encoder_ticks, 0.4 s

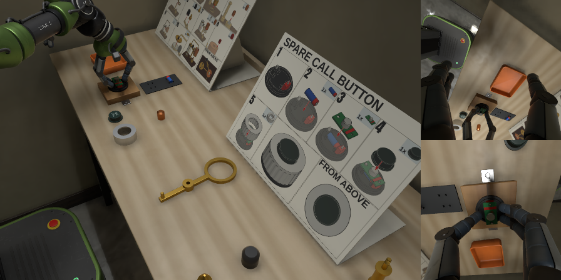R joints -39 6 78 -31 -57 -127, 475 35 48, -1 0 -100, -100 6 1, 29, tips 0 -24 145, 12 22 147, -12 23 147. L joints 1 -17 113 -15 -59 -157, 417 249 118, 0 0 -100, 94 34 0, 126, tips 0 75 145, 12 -74 147, -12 -74 147. Torso joints 790. Base. Camera 202 -907 683, 39 62 -68, 84 -54 0
1610,2119,2936,1699,1405,602,29,0,-24,145,12,22,147,-12,23,147,2056,1852,3337,1883,1382,257,126,0,75,145,12,-74,147,-12,-74,147,790,0,0,2048

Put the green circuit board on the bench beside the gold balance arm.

1614,2125,2930,1713,1399,592,17,0,-17,144,12,17,146,-12,17,146,2056,1852,3338,1883,1382,257,126,0,75,145,12,-74,147,-12,-74,147,790,0,0,2048
